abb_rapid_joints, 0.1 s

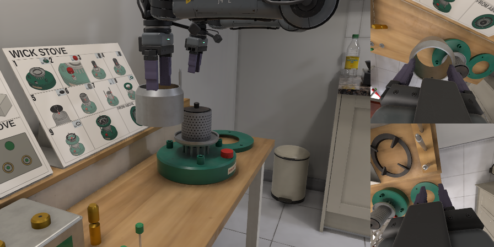R joints 2 -2 9 96 -2 -90 -10, 469 -291 259, 14 1 -99, 7 -100 0, 32. L joints -17 -9 2 116 -43 -102 52, 319 173 276, 0 0 -100, 24 -97 0, 83. Torso joints 745. Base. Camera -135 834 400, 48 -83 -27, -87 -50 0
T_ROB_R: MoveAbsJ [2.0,-1.6,8.7,95.7,-2.5,-89.7,-10.3], vmax, fine, tool0;
T_ROB_R: g_MoveTo 31.6;
T_ROB_L: MoveAbsJ [-16.5,-8.7,2.0,115.6,-42.9,-101.7,52.0], vmax, fine, tool0;
T_ROB_L: g_MoveTo 83.2;
Set_torso [745.0];
Set_base [0.0,0.0,0.0];

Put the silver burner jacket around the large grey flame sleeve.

T_ROB_L: MoveAbsJ [-17.2,-9.9,-4.9,119.8,-40.0,-107.1,54.6], vmax, fine, tool0;
T_ROB_L: g_MoveTo 94.0;
Set_base [-0.1,0.1,0.0];
